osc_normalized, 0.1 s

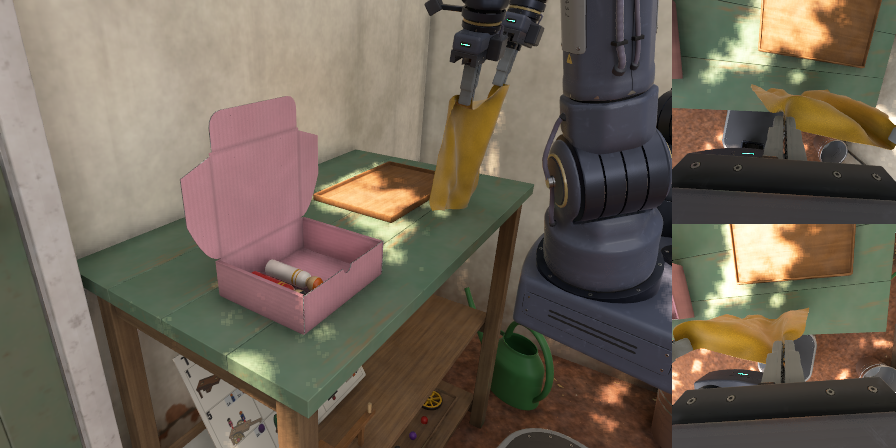R 391 -113 285, 13 20 -97, 19 -97 -17, 2. L 366 44 273, 18 -14 -97, 19 -97 17, 2. Base. Camera -128 836 427, 66 -63 -41, -69 -73 0

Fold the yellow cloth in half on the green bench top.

[-0.052, -0.012, -0.011, -0.001, 0.005, 0.006, 1.00, -0.047, -0.008, -0.023, -0.006, 0.006, 0.000, 1.00, 0.000, 0.000, 0.000]
